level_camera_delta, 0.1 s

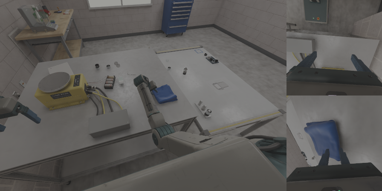R 89 664 598, 51 81 27, -81 57 -17, 30. L -472 401 197, 0 100 0, -96 0 -28, 110. Camera 1620, 0 76 65, 100 0 0

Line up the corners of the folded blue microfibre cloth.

R506481502497486505503 L500500499500500500500
